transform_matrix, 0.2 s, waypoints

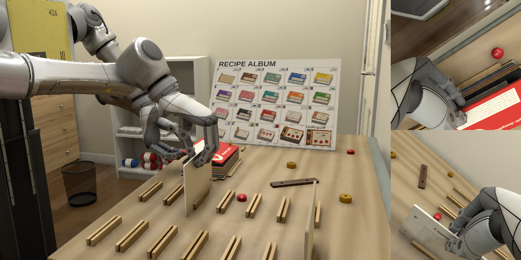R 652 -159 953, 0 0 -100, 100 8 0, 0, tips 17 41 134, 25 56 136, 6 56 135, -12 54 132. L 546 8 916, 91 2 -41, 41 10 91, 8, tips 16 -37 134, 24 -62 136, 6 -61 134, -11 -59 132. Base. Camera 912 -821 1198, -36 90 -25, 93 36 -4
right matrix: -0.082 0.997 0.003 0.652 0.997 0.082 0.001 -0.159 0.000 0.003 -1.000 0.953; gripper: 0.000; thumb: 0.017 0.041 0.134; index: 0.025 0.056 0.136; middle: 0.006 0.056 0.135; ring: -0.012 0.054 0.132
left matrix: -0.060 0.406 0.912 0.546 0.995 0.100 0.021 0.008 -0.082 0.908 -0.410 0.916; gripper: 0.008; thumb: 0.016 -0.037 0.134; index: 0.024 -0.062 0.136; middle: 0.006 -0.061 0.134; ring: -0.011 -0.059 0.132
base: 0.000 0.000 0.000

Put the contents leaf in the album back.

right thumb: 0.018 0.058 0.127; index: 0.022 0.045 0.131; middle: 0.006 0.053 0.133; ring: -0.012 0.051 0.131
left matrix: -0.060 0.409 0.911 0.541 0.995 0.098 0.021 0.006 -0.081 0.907 -0.413 0.916; ring: -0.011 -0.058 0.132
